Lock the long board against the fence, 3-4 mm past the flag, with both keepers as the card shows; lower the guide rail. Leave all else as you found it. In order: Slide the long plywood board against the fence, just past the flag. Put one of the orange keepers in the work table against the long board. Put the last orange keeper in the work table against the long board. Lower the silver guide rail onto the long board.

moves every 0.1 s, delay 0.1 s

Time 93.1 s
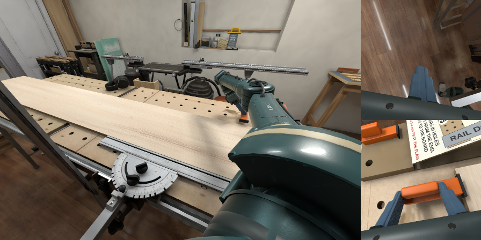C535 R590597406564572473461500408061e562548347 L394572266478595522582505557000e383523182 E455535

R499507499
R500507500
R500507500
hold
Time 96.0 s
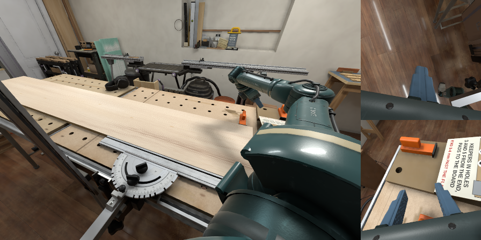C535 R608585408571569510512501401050e592545329 L394572266478595522582505557000e383523182 E455535

R523492501501482499500
R523494502501482499500
R523495502501483499500
R523496501501483499500
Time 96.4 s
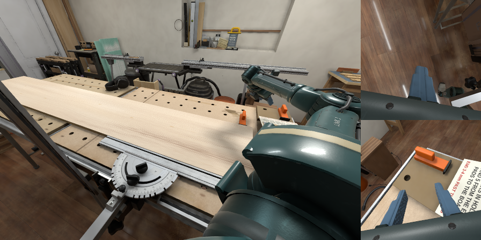C535 R618582408567568529538502407050e601547318 L394572266478595522582505557000e383523182 E455535

R522497501500482498500e516508474
R522497501501482498500e514508477
R521499501501482499500e513508475
R521500500501482499500
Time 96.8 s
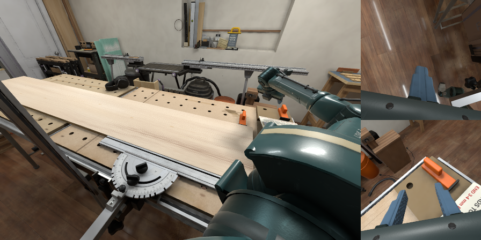C535 R627581409559567546560502420050e607550308 L394572266478595522582505557000e383523182 E455535

R521500500501482499500
R521500501501482499500
R521500501500482499500
R521500500500482499500
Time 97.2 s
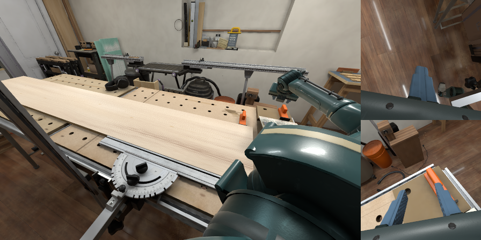C535 R636581409545566560579501439050e611552300 L394571266478595522582505557000e383523182 E455535

R521500499501482499500
R519499499501483498500e502507492
R512499500501489499500
hold
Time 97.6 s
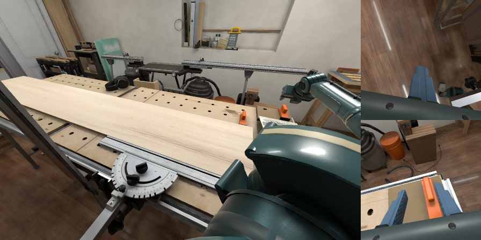C535 R644580408531565570592500460050e612554297 L394571266478595522582505557000e383523182 E455535

R500500500
hold
hold
hold
R503514504500500499500
